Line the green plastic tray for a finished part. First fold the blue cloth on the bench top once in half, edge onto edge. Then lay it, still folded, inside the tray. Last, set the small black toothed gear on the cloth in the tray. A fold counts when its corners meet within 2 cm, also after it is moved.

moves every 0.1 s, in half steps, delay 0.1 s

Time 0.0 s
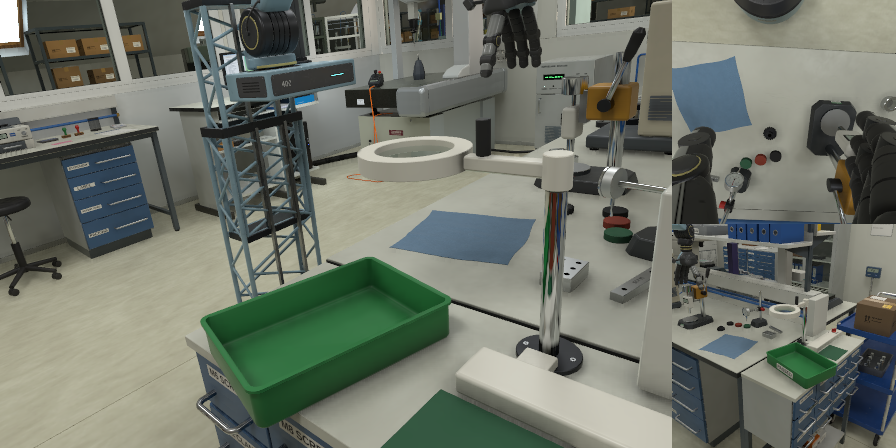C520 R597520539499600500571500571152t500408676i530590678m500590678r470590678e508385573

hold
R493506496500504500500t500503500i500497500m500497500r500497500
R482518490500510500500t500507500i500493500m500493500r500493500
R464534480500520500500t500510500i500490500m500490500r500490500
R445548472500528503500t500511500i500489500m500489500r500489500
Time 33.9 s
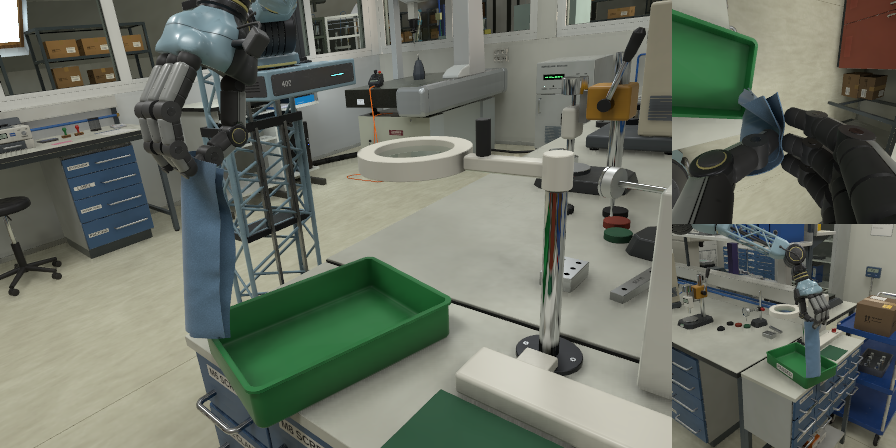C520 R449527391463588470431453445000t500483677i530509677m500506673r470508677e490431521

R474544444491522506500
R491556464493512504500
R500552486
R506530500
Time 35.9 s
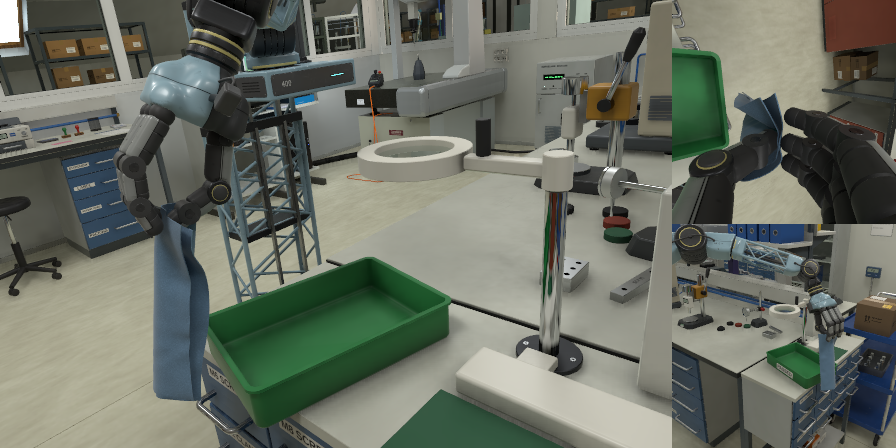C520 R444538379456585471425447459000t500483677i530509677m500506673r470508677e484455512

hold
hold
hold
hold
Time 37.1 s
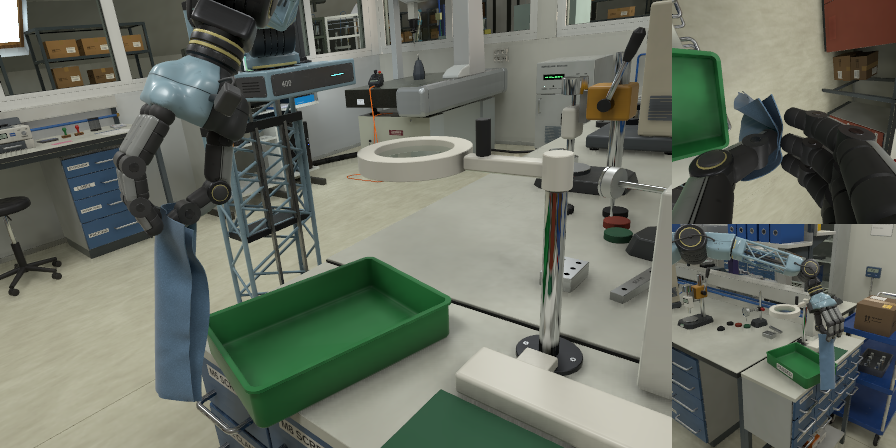C520 R444538379456585471425447459000t500483677i530509677m500506673r470508677e484455512

hold
hold
hold
hold
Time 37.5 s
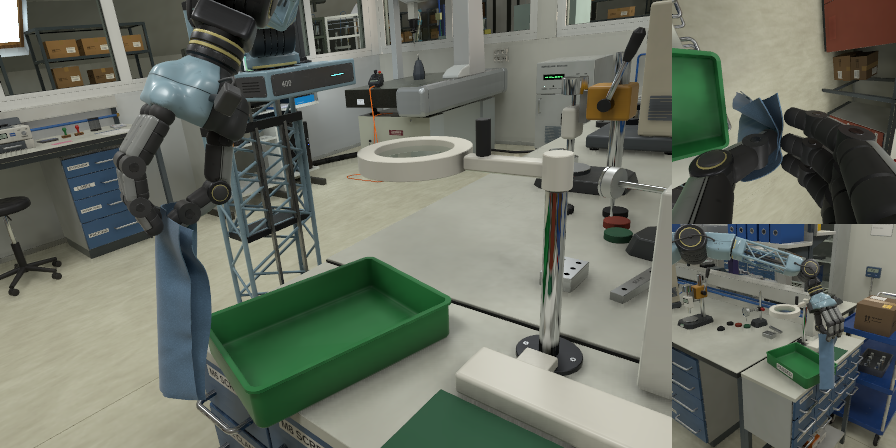C520 R444538379456585471425447459000t500483677i530509677m500506673r470508677e484455512

hold
hold
hold
hold
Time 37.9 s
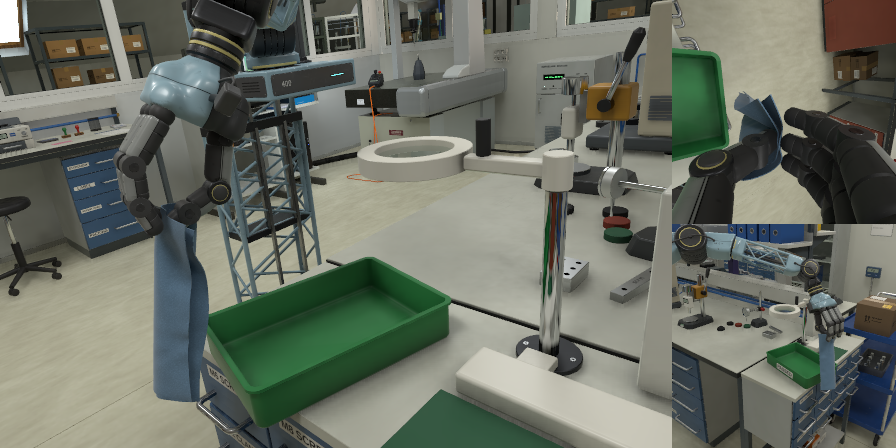C520 R444538379456585471425447459000t500483677i530509677m500506673r470508677e484455512

hold
hold
hold
R513506507503500494500
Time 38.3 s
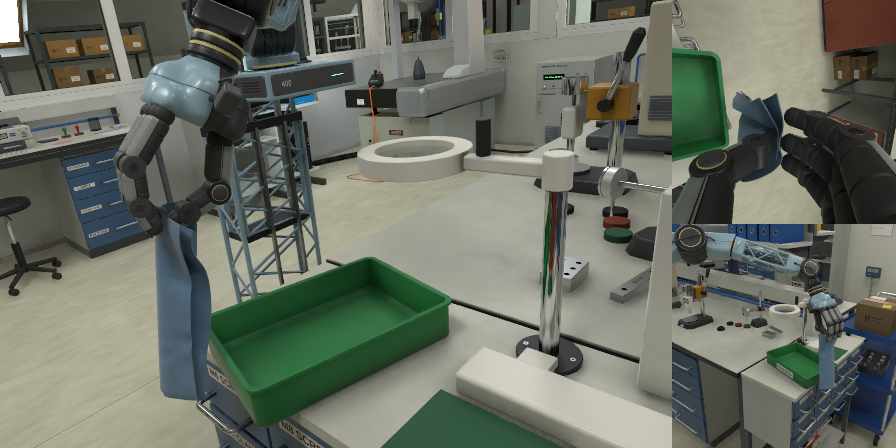C520 R444538379456585471425447459000t500483677i530509677m500506673r470508677e484455512

R527514516504502487500
R543524525507502479500
R556534532509502472500
R560540534510502468500
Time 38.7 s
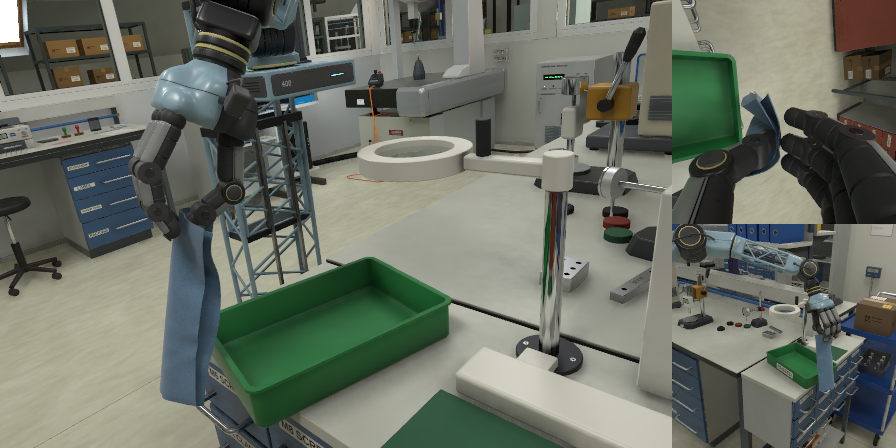C520 R450541382463589474421455459000t500483677i530509677m500506673r470508677e484453512

R559546532512504466500
R555554531512504466500
R552560528512504463500m500494497
R550562526511504462500
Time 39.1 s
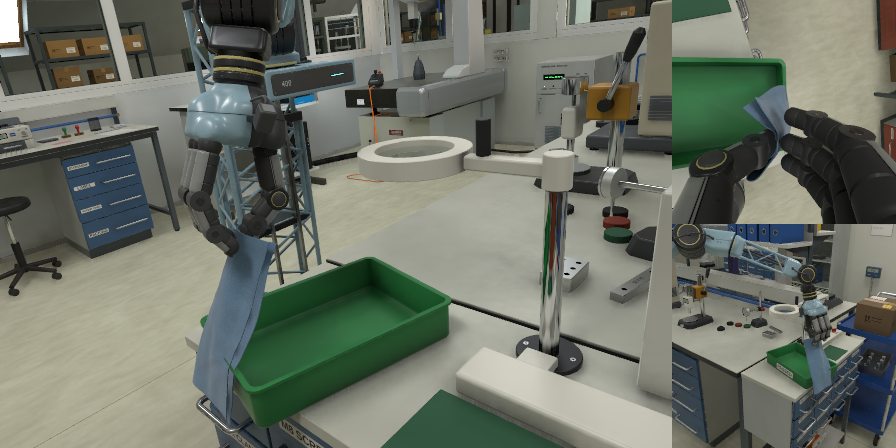C520 R462551389483597482412477458000t500483677i530509677m500506673r470508677e481451512

R548562526511504462500
R548562526511504465500
R546560525511504465500
R545556523510502468500
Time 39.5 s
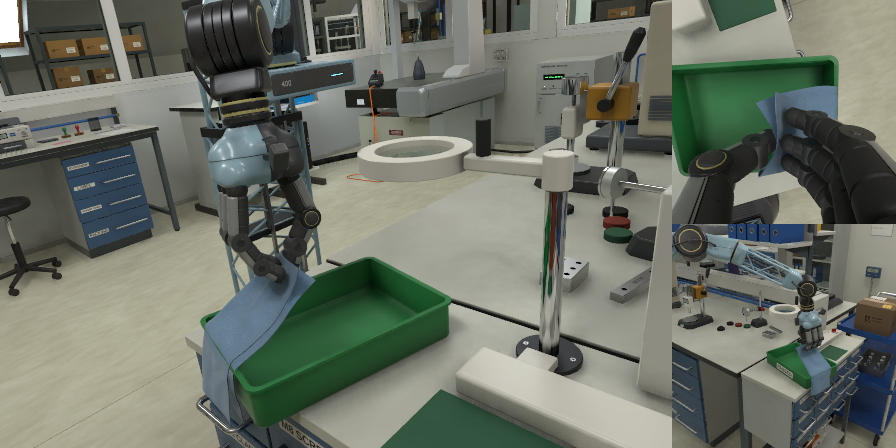C520 R474564395508599490408503460000t500483677i530509677m500506672r470508677e474454510

R542554523512500469500
R542554523510500470500
R542554523510502470500
R541548522509500472500
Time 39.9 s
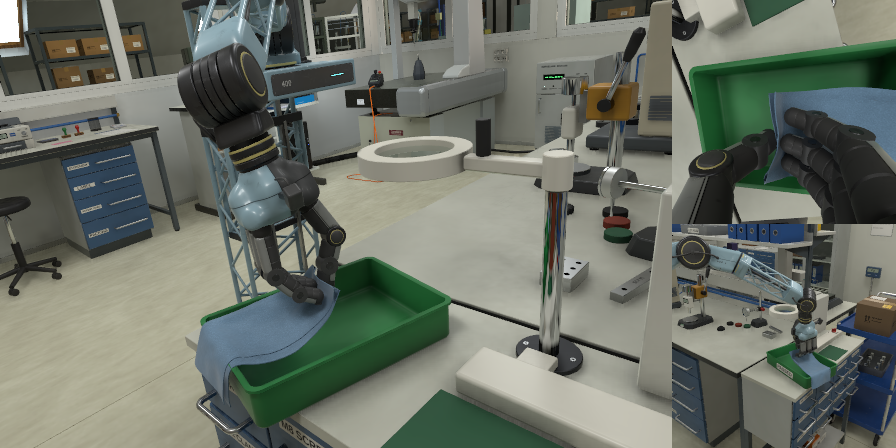C520 R483576400529596498411526462000t500483677i530509677m500506672r470508677e467462507

R539542520509500475500
R535534519
R531526518503500494500
R534518518
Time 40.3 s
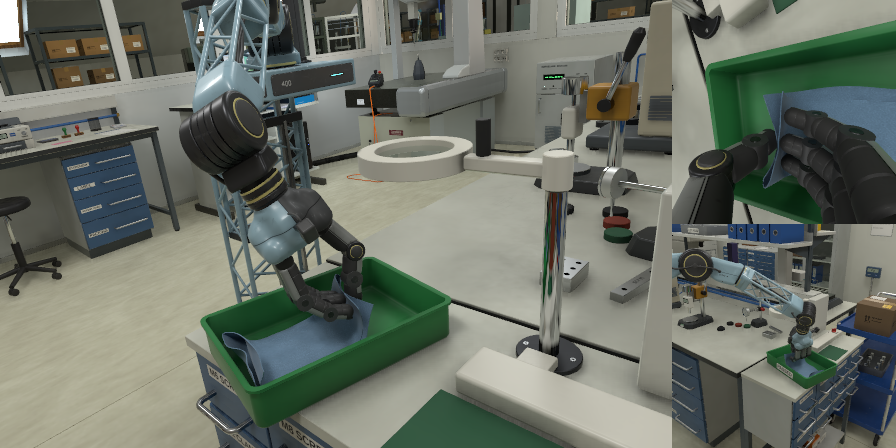C520 R492585404543590503416542464000t500482677i530509677m500506672r470508677e463470506

R532518519
R531518518
R528514515
R517508509
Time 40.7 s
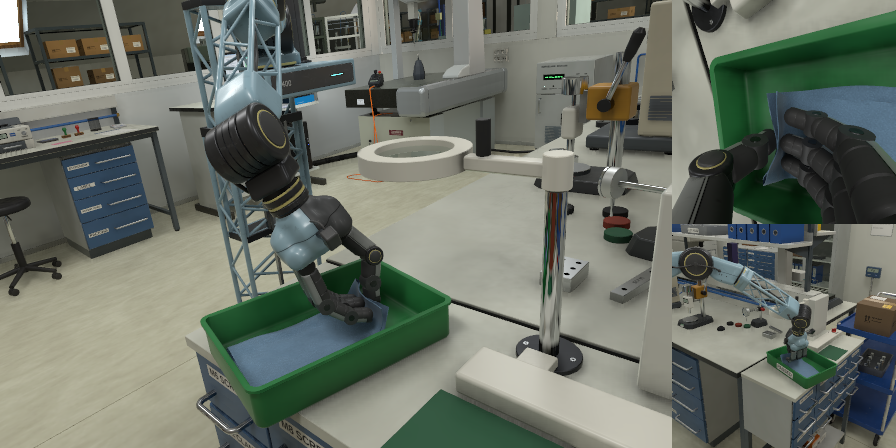C520 R499589408544590504417542464000t500482677i530509677m500506672r470508677e466469506

hold
hold
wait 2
R503502503t500501499i500506501m500510506r500507501
R506502503t500497499i500509501m500516507r500510501
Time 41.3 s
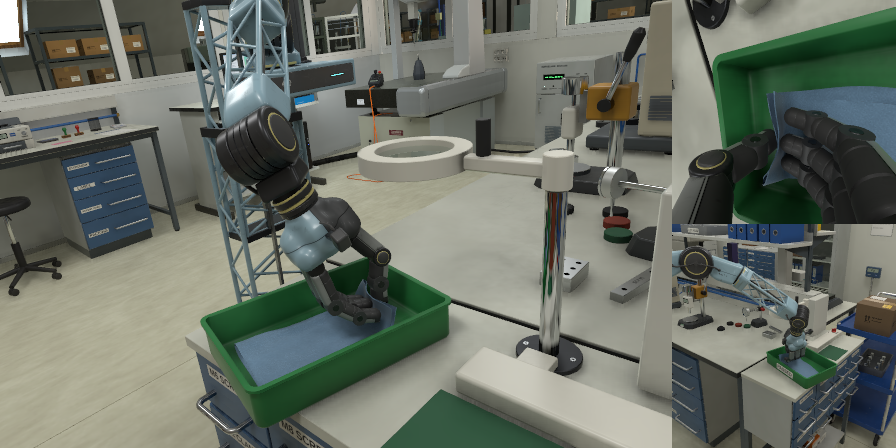C520 R501590409544590504417542464000t500482677i530509677m500506672r470508677e467469506

R507500504t500494499i500511501m500521508r500512501
R508498506500500497500m500511502
R514496509501500496500t500496500m500503500
R515490510503500492500m500497498
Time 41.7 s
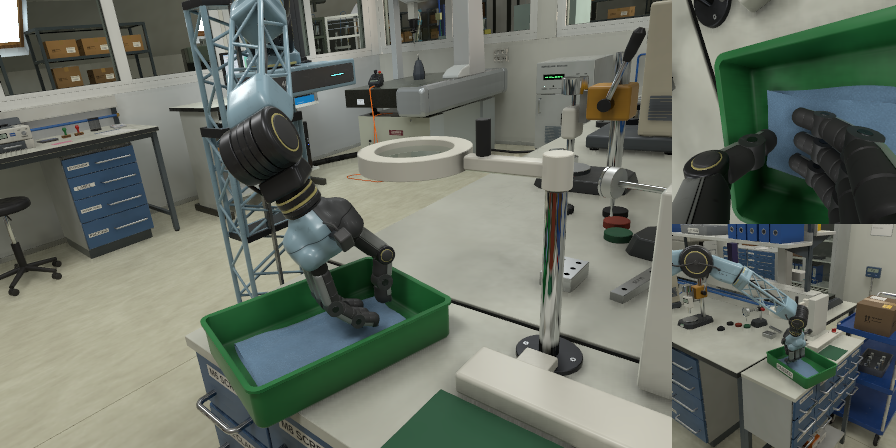C520 R502590410544590504417542464019t500480676i530517678m500522680r470518678e467468506

R514478509504500490500
R504466504506500489500
R492456497504500490500
R476454490503500492500
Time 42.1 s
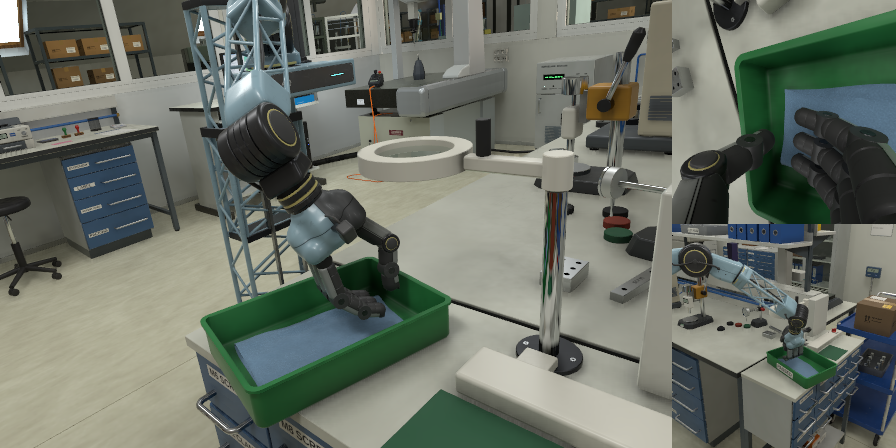C520 R505586412550586506420549466020t500477676i530520678m500521678r470521678e466466506

R456454481500500497500
R438458473499500504500
R430460470498500507500
R433462471497500506500
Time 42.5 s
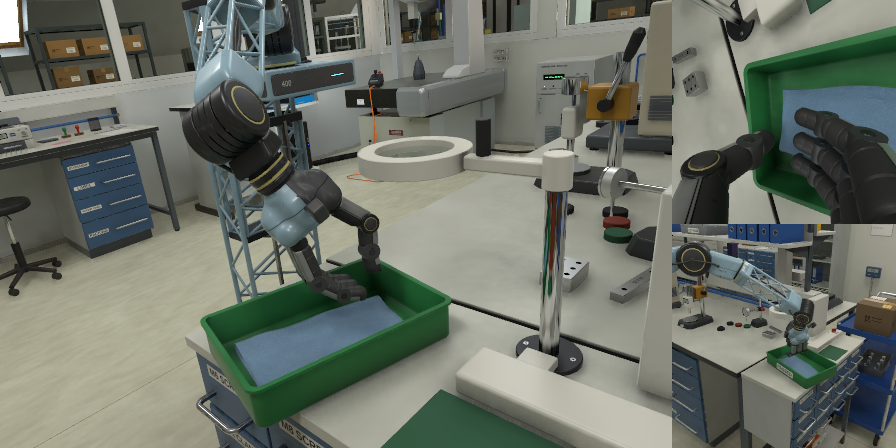C520 R496576408551585506420550466020t500477676i530520678m500521678r470521678e460464506

R444470476499500504500
R459478484
R482488493
R494494497499500501500
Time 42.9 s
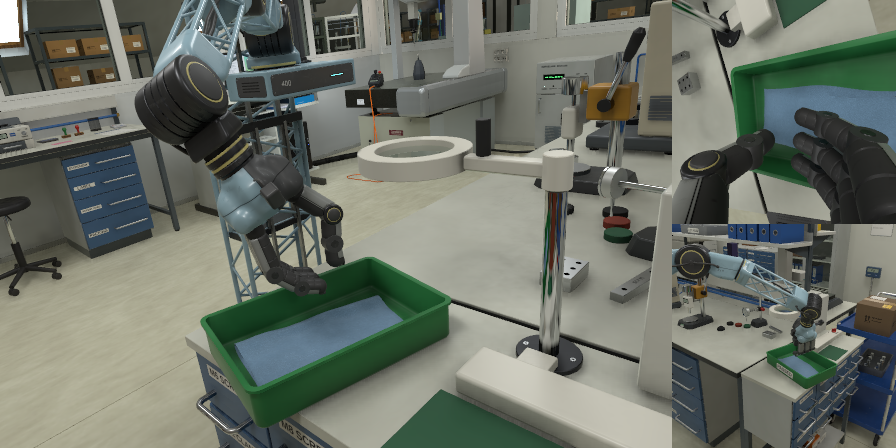C520 R485570403549587506419548466020t500477676i530520678m500521678r470521678e455466506

R500498500
hold
R499502501t500498500i500502500m500502500r500502500
R491500514501500501500t500495500i500505500m500505500r500505500
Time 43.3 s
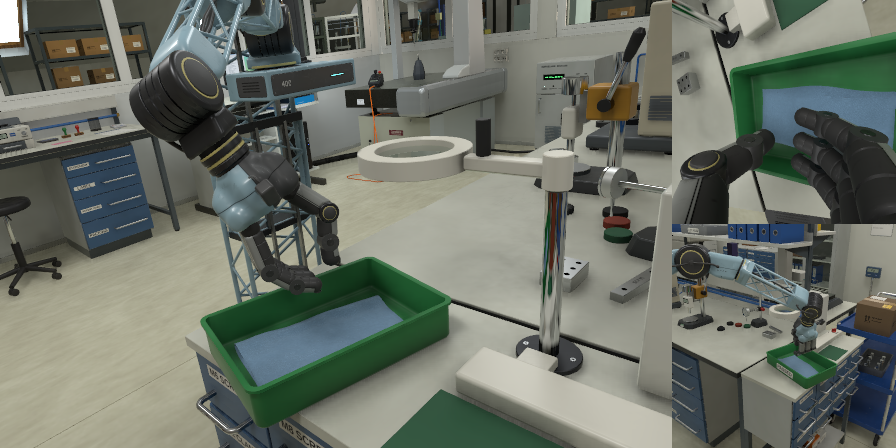C520 R484569402548587505419547466020t500477676i530520678m500521678r470521678e455466506

R480498531501498504500t500492500i500509500m500508500r500508500e504456507
R464498555501498504500t500489500i500511500m500511500r500511500e504428513
R449498574503496506500t500488500i500512500m500512500r500512500e495412521
R442498587503496509500t500487500i500512500m500512500r500512500
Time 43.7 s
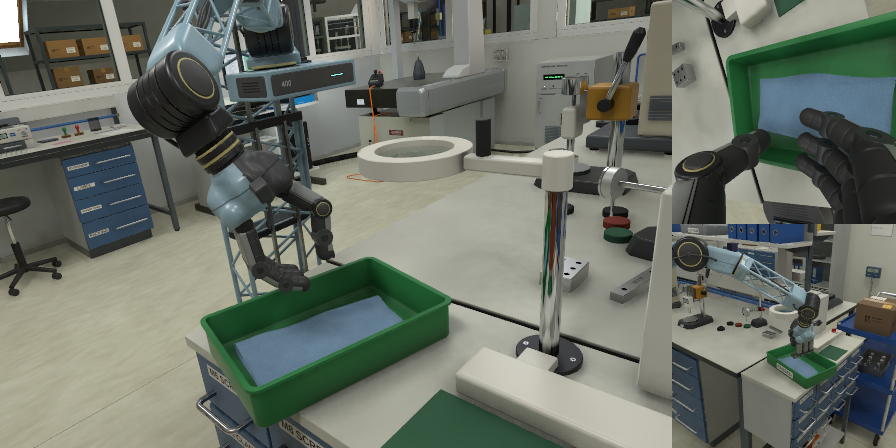C520 R480569408547588506418546465033t500471676i530528678m500528678r470528678e455457508

R439498589504496510500t500489500i500511500m500511500r500511500
R439500592505494511500m500507500
R436500592507494510500
R436498592506494509500
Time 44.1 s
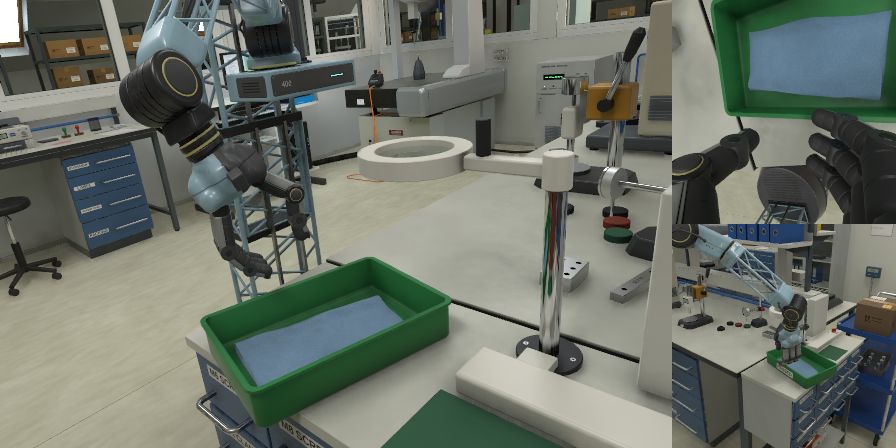C520 R467569427541591509417541464059t500458676i530540678m500540678r470540678e453439513

R443498594504494510500
R471500597505494511500t500499500
R504502596504494513500
R550504580503492511500
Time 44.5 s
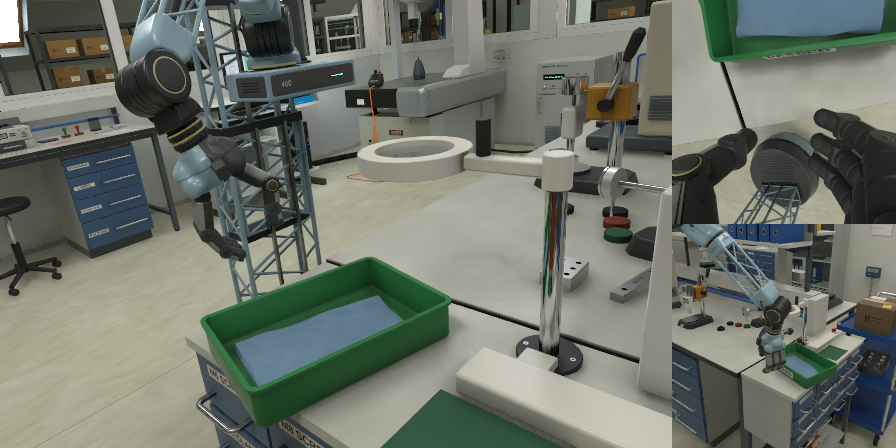C520 R456569446535593512415537462061t500457676i530542678m500541678r470542678e451425519

R585504559498492510500
R605506543498494507500
R610506533498494507500
R607506530497494506500
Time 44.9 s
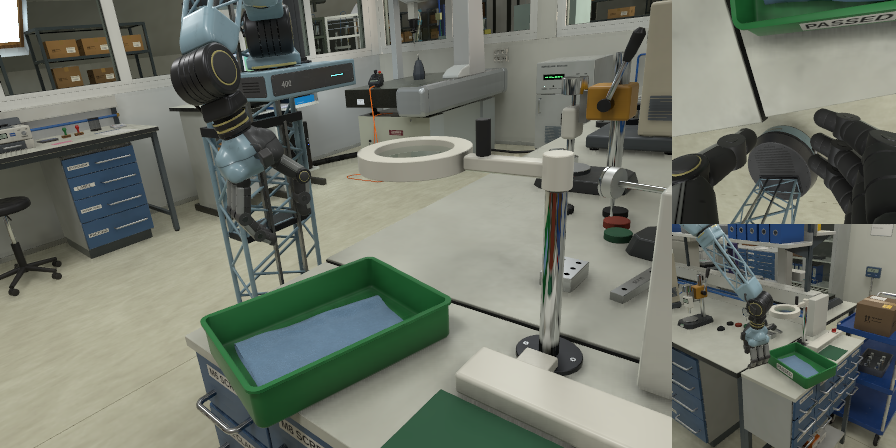C520 R470570460528595513415531458062t500456676i530542678m500541678r470542678e463416525

R610504530497494506500
R610504533497496506500
R611504532497496506500
R608506532497496506500
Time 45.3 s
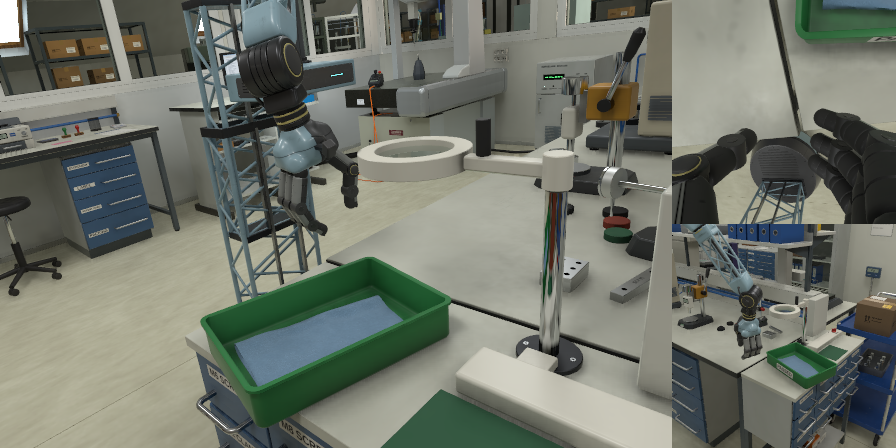C520 R492572467524596512415526454062t500456676i530542678m500542678r470542678e477413529

R607504530497494506500
R608506532497494506500
R608506532496496504500
R608506532496496504500
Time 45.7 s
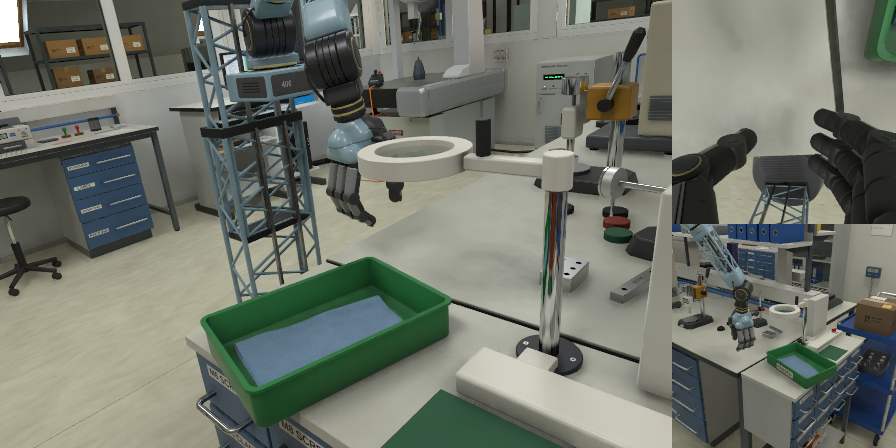C520 R515573474519598510416522450062t500456676i530542678m500542678r470542678e493412535

R608504532496494504500
R608504532497494506500
R608504532497496506500
R608504532496496507500
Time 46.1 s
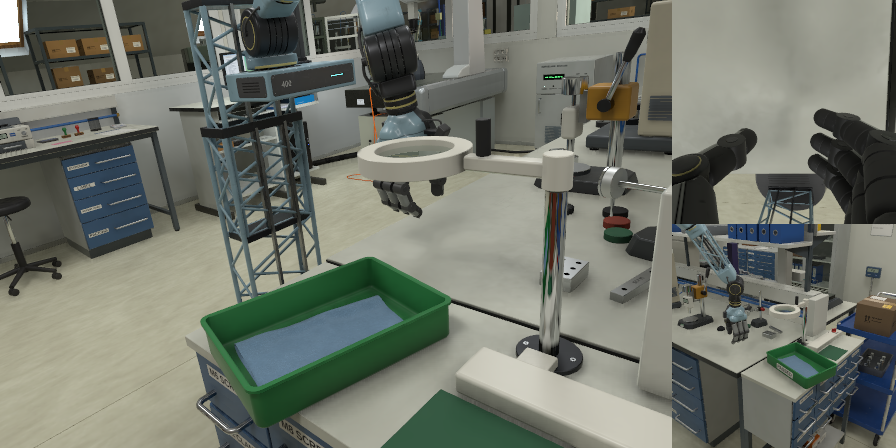C520 R537574481515599508417517447062t500456676i530542678m500542678r470542678e509413542

R608506532494496506500
R608506534496494504500
R608506532497494506500
R606504532497496506500
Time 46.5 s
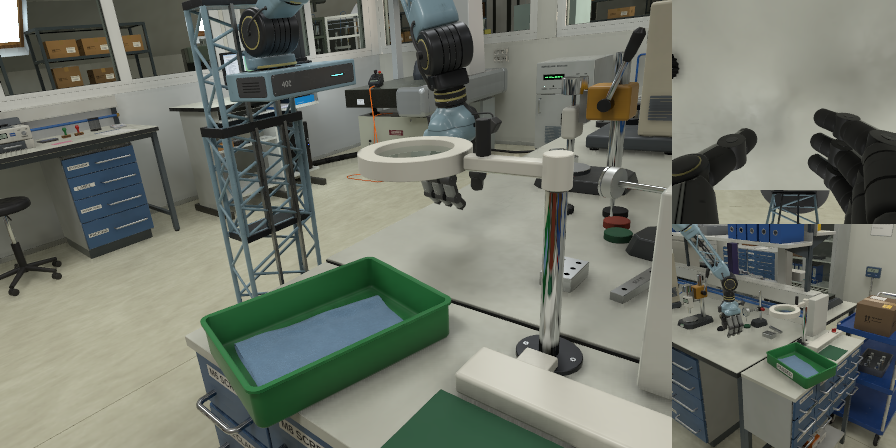C520 R560575488511599506418512444062t500456676i530542678m500541678r470542678e525416551

R608506532496496504500
R608504532496496504500
R607506533497494506500
R610506533497494506500
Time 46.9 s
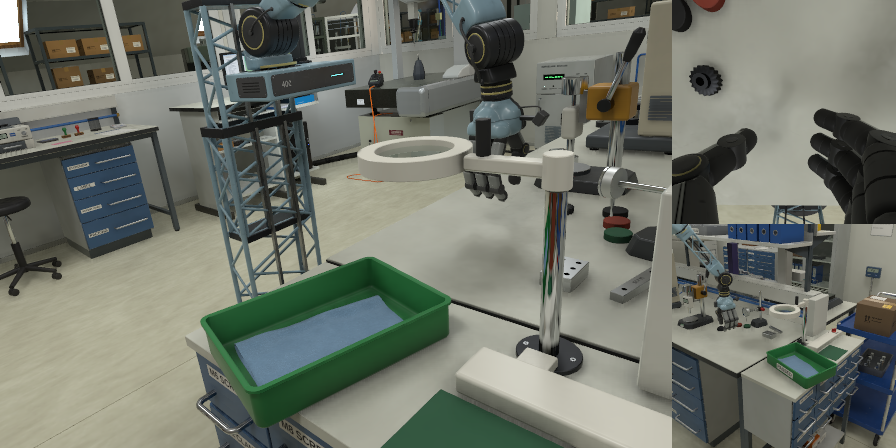C520 R582576494506600504420508441062t500456676i530542678m500542678r470542678e540422561

R607506533496496504500
R603504531496496504500
R594504529496496504500
R573504521496496504500
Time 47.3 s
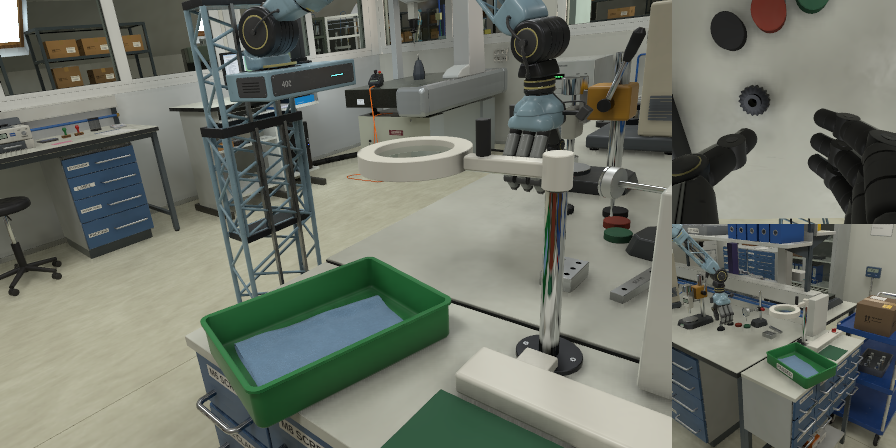C520 R604577502502600502422503438062t500456676i530542678m500542678r470542678e552431570

R551504515
R527502508
hold
hold
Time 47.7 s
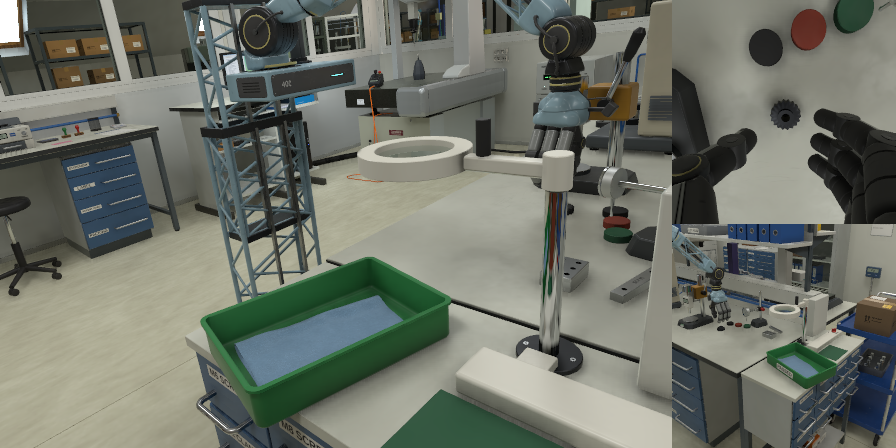C520 R616578505500600500423500436062t500456676i530542678m500541678r470542678e558438575

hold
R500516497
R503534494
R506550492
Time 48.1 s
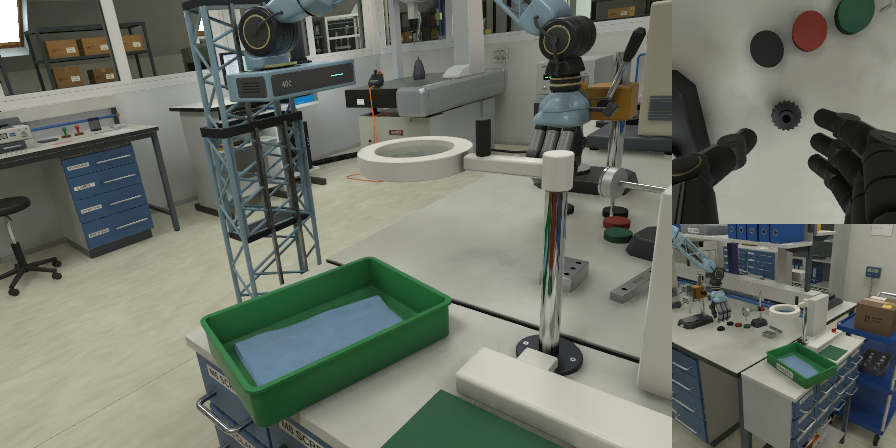C520 R616579505500600500423500436062t500456676i530542678m500541678r470542678e558438575

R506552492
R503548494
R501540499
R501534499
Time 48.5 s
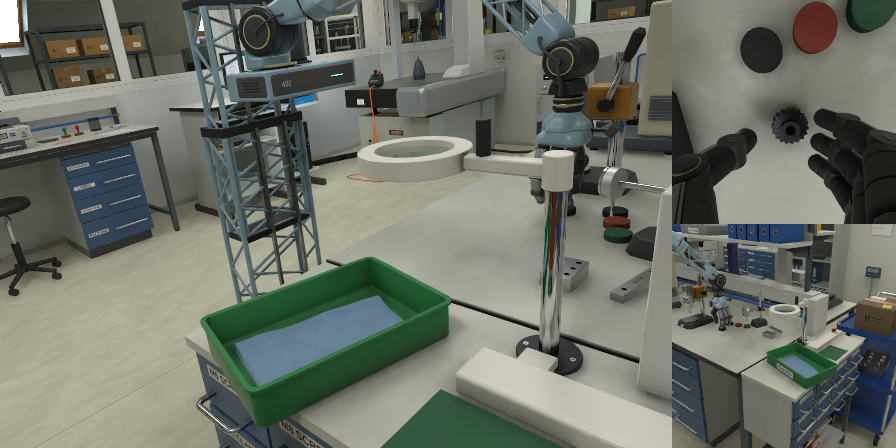C520 R617590503500600500423500436062t500456676i530542678m500542678r470542678e560447572

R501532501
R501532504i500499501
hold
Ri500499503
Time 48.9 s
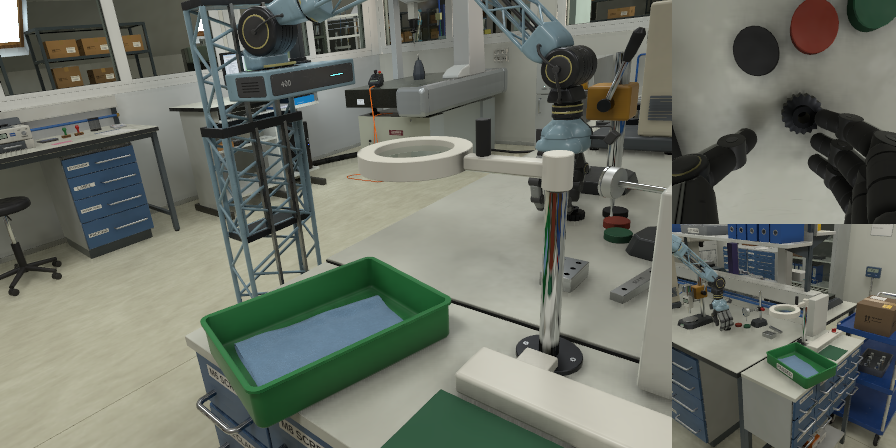C520 R617592503500600497422498437062t500456676i530543676m500542678r470542678e561449573

Ri500498504
R500524503
R500510503
R501496501i500498504
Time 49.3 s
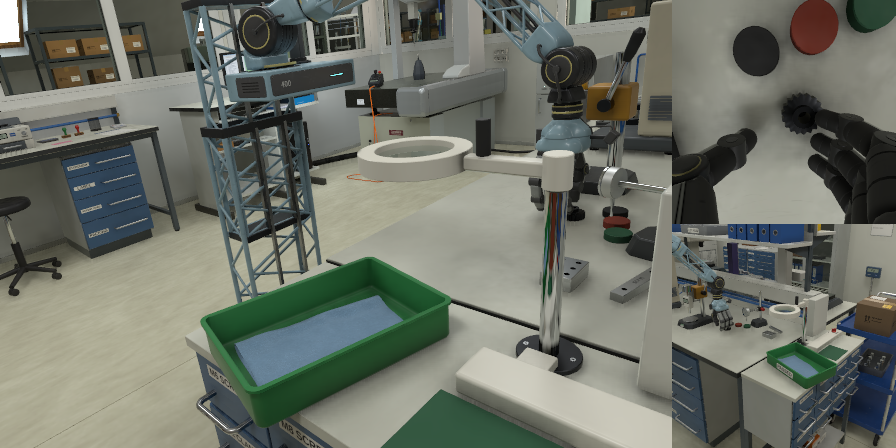C520 R617593503499600496422497437062t500456676i530543676m500541678r470542678e561449574

R500478494i500498503
R499462482
R499466465i500498500
R499488453i500500498
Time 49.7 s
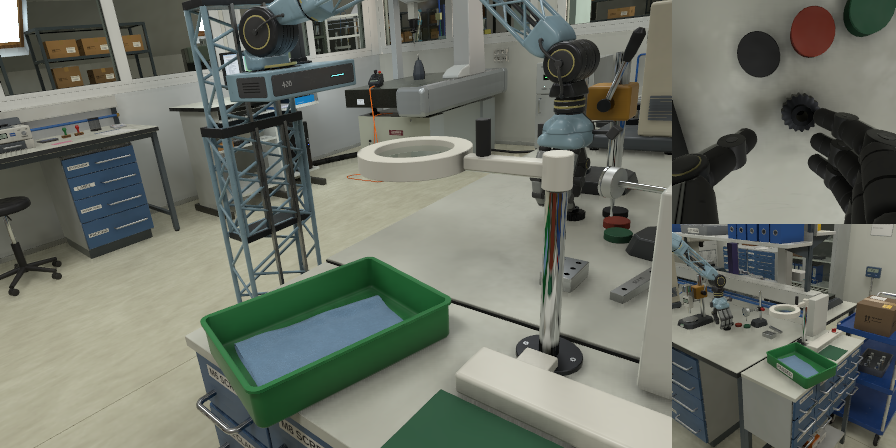C520 R618588502500600499423499437062t500456676i530541680m500541678r470542678e560447572

R499514462
R499524476
R500528492
R501530499i500501500
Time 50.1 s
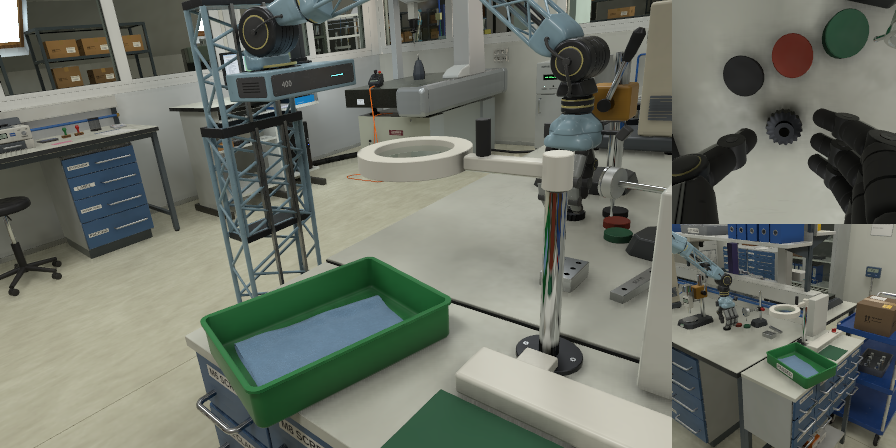C520 R617589494500600500423500436062t500456676i530541678m500542678r470542678e558452566

R500532500
R500528500
R500514500
hold
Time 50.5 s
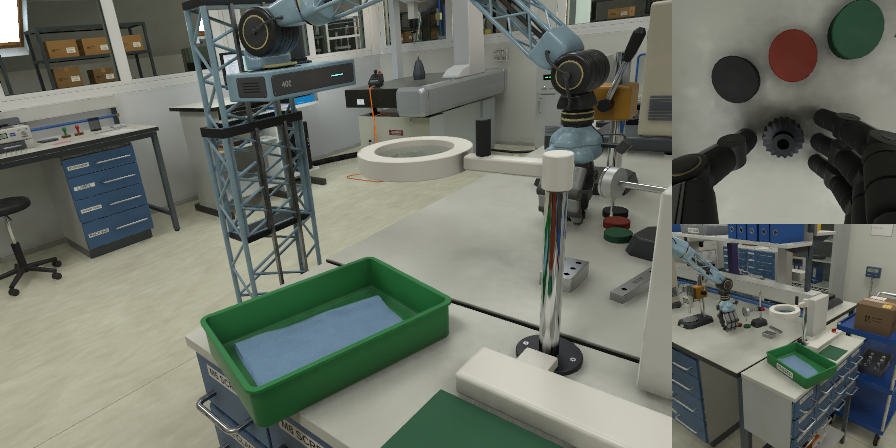C520 R618595494500600500423500436062t500456676i530542678m500542678r470542678e559456565

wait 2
Rt500502500i500498500m500498500r500498500
Rt500505500i500495500m500495500r500495500
hold
Rt500505500i500495500m500495500
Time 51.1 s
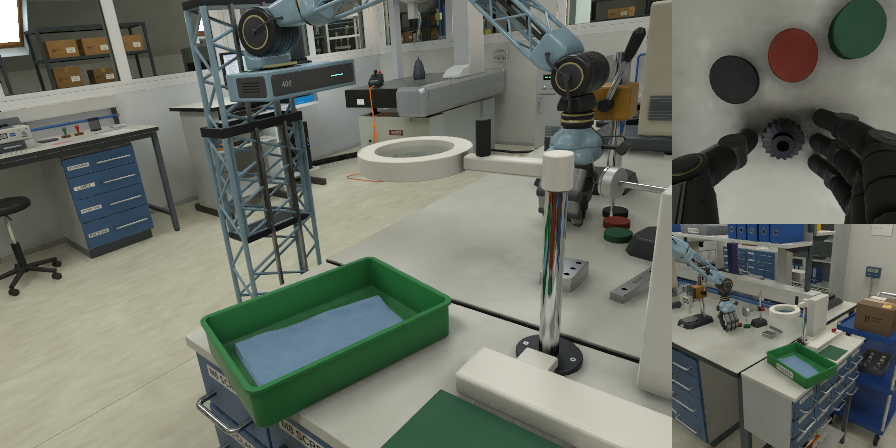C520 R618595493500600500423500436057t500458676i530539678m500539678r470541678e559457565

Rt500505500i500495500m500495500r500495500
Rt500505500i500495500m500495500r500495500
Rt500505500i500494500m500495500r500495500
Rt500500499i500494500m500495500r500495500
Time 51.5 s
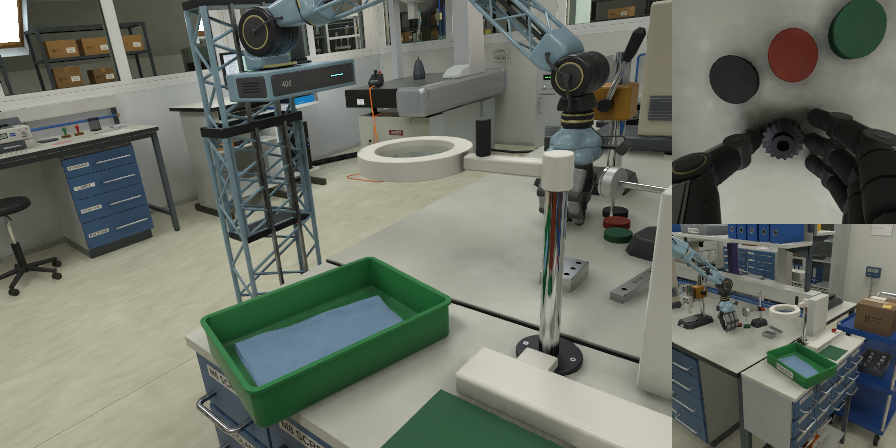C520 R618595494500600500423500436048t500462676i530534678m500534678r470538678e559457565

Rt500499500i500494500m500501500r500495500
Ri500494500m500501500r500495500
Ri500495500m500501500r500495500
Ri500495500r500495500
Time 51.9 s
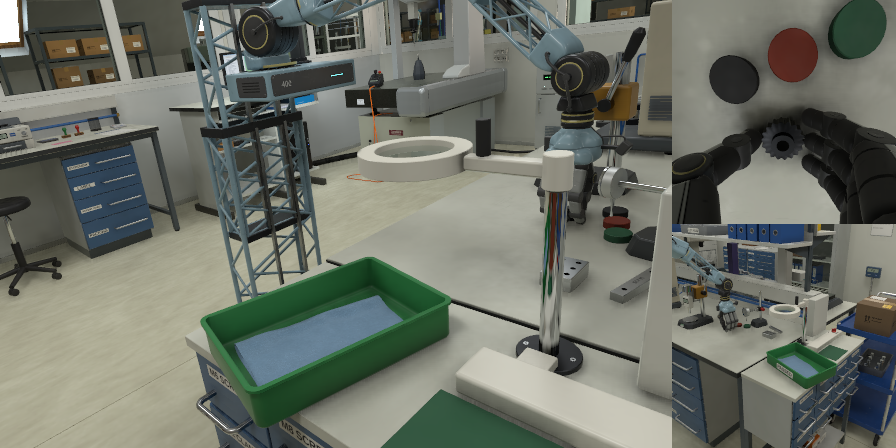C520 R618595494500600500423500436049t500462676i530527678m500534678r470533678e559457565

Ri500494500r500495500
Ri500494500r500495500
Ri500494500r500495500
Ri500494500r500495500
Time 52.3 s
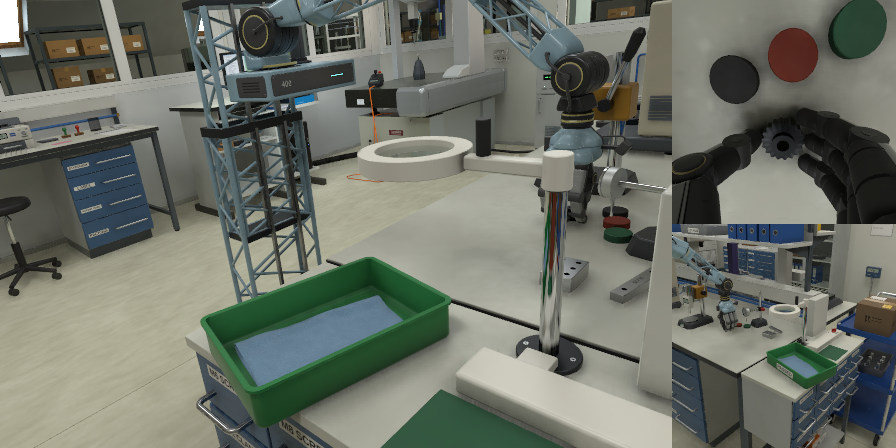C520 R618595494500600500423500436049t500462676i530520678m500534678r470528678e559457565

Ri500494500r500495500
Ri500494500r500495500
Ri500494500r500495500
Ri500494500r500495500
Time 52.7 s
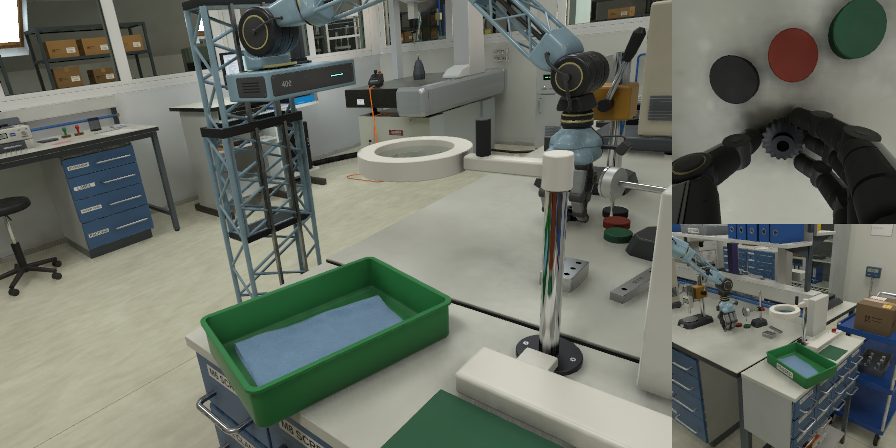C520 R618595494500600500423500436049t500462676i530514679m500534678r470523678e559457565

Ri500500499r500495500
Rr500495500
Rr500495500
Ri500501500r500499500
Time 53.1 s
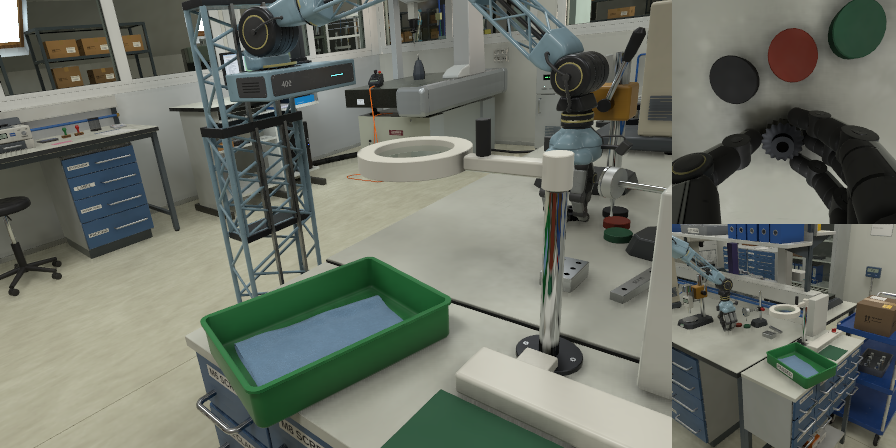C520 R618595494500600500423500436049t500462676i530513678m500534678r470518678e559457565

Rt500510498i500495499m500495499r500496499
Rt500519495i500491497m500491498r500492497
R500500500t500526492i500487495m500487497r500488495
R500484500i500490496m500487497r500488495
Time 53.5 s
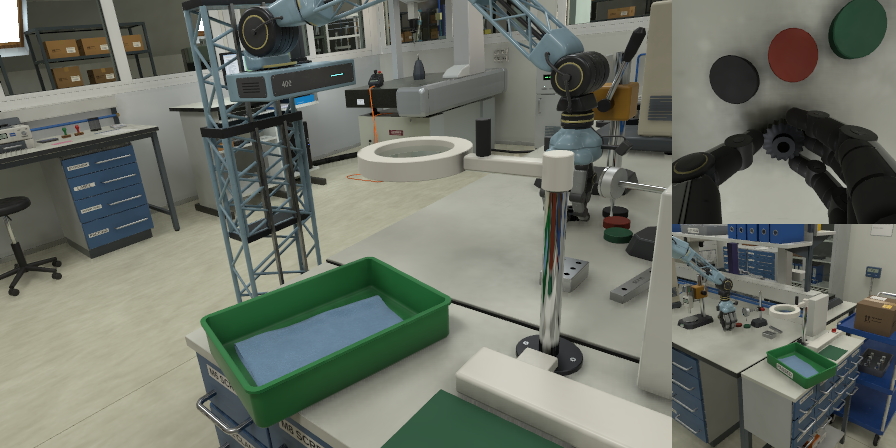C520 R618595494500600500423500436044t500465676i530509677m500533678r470517678e559457565

R499462501t500523493i500491497m500484496r500487495
R494432500
R486412497r500487495
R462418492
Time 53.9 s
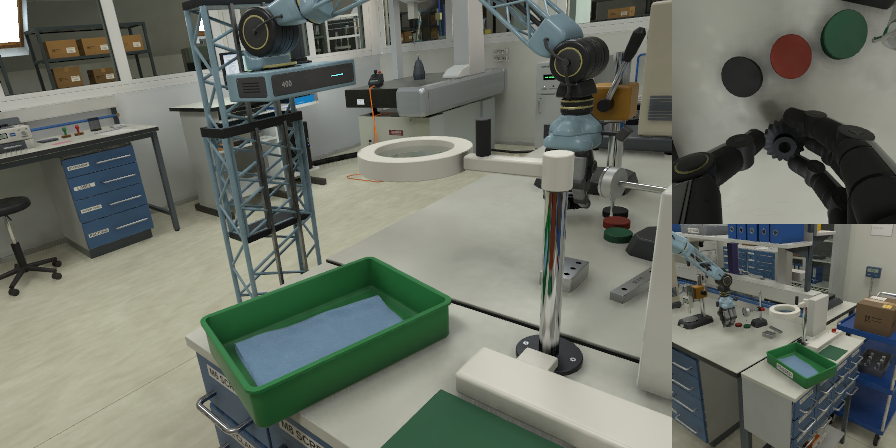C520 R617586494501600500423500436043t500467675i530508677m500533678r470516677e558451566

R432436488501502501500
R404462481501504501500
R390482478500506500500
R386496480500506500500
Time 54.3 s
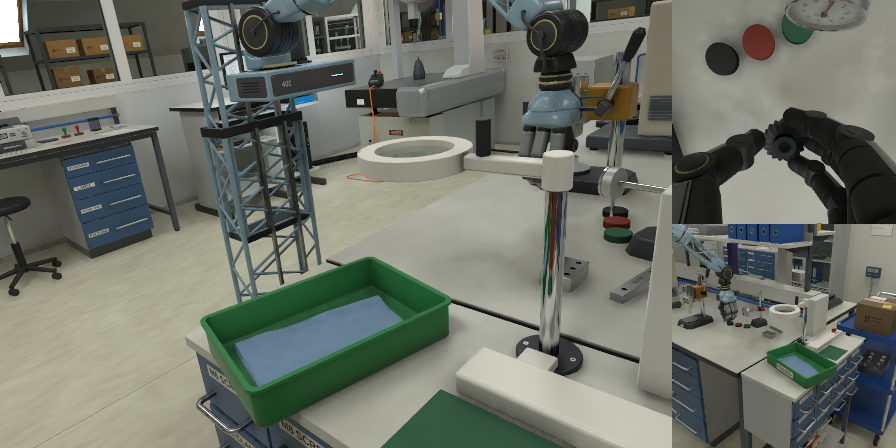C520 R602575490501600500422500438043t500467675i530507677m500533678r470516677e552435566

R386496480
R387496478501504501500
R387496478501506501500
R386496480500506503500
